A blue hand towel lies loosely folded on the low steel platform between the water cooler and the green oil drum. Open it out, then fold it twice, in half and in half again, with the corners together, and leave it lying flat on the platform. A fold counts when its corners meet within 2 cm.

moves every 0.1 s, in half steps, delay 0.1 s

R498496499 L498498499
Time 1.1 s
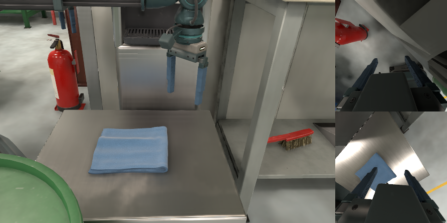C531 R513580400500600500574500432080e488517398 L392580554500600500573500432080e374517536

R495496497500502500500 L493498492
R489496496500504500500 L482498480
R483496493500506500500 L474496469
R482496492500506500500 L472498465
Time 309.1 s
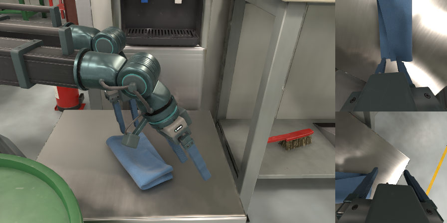C531 R519603359547588501547476415076e465547363 L478609404515599499416512447030e443547410

R499534502e500540500 L498536499e501540498
R500526500e501532498 L500528500e501532498
R498510499e501516498 L500512500e503516499
hold
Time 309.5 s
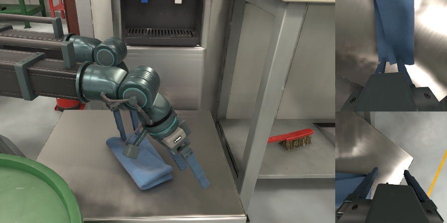C531 R519609359547588501547476415076e465553363 L478616404515599499416512447030e443553410

hold
R500496500
hold
L499498502500500500497
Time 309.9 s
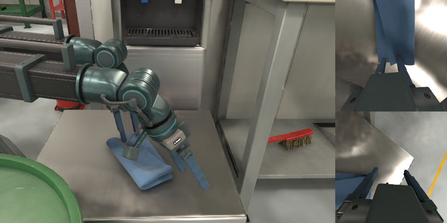C531 R519609359547588501547476415076e465553363 L477615404515599499416512447030e443553410

hold
hold
L500496500501500498497
hold
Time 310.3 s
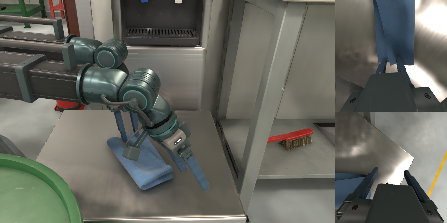C531 R519609359547588501547476415076e465553363 L478615404515599499416512447024e443553410

hold
L498498499500500500497
hold
hold
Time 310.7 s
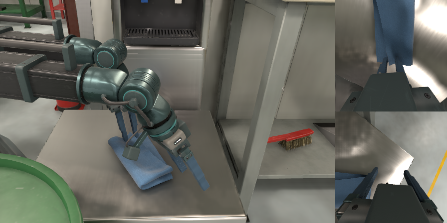C531 R519609359547588501547476415076e465553363 L477615404515599499416512447021e443553410

L499498502500500500497
hold
hold
hold
